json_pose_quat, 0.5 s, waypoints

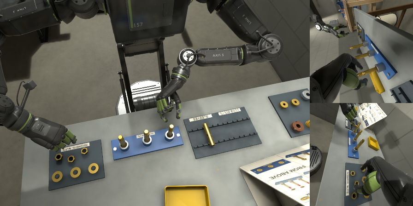R 416 -375 123, 0 0 -100, 50 87 0, 34, tips 15 13 124, 15 80 126, 6 43 74, -10 40 66, -21 39 60. L 417 5 113, 88 5 -48, -5 100 1, 19, tips 15 -23 125, 15 -71 126, 6 -43 74, -10 -40 66, -22 -39 59. Base. Camera 693 -129 786, -46 12 -88, 23 97 1
{"right": {"position": [0.416, -0.375, 0.123], "rotation": [0.001, -0.259, -0.966, -0.001], "gripper": 0.034, "thumb": [0.015, 0.013, 0.124], "index": [0.015, 0.080, 0.126], "middle": [0.006, 0.043, 0.074], "ring": [-0.010, 0.040, 0.066], "little": [-0.021, 0.039, 0.060]}, "left": {"position": [0.417, 0.005, 0.113], "rotation": [0.512, -0.022, 0.859, 0.016], "gripper": 0.019, "thumb": [0.015, -0.023, 0.125], "index": [0.015, -0.071, 0.126], "middle": [0.006, -0.043, 0.074], "ring": [-0.010, -0.040, 0.066], "little": [-0.022, -0.039, 0.059]}, "base": [0.000, 0.000, 0.000]}

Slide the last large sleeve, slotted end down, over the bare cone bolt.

{"right": {"position": [0.416, -0.376, 0.123], "index": [0.015, 0.081, 0.125]}, "left": {"position": [0.455, 0.108, 0.109], "rotation": [0.438, -0.008, 0.899, 0.007], "gripper": 0.020, "thumb": [0.015, -0.022, 0.125], "index": [0.015, -0.070, 0.126], "middle": [0.006, -0.044, 0.074]}}
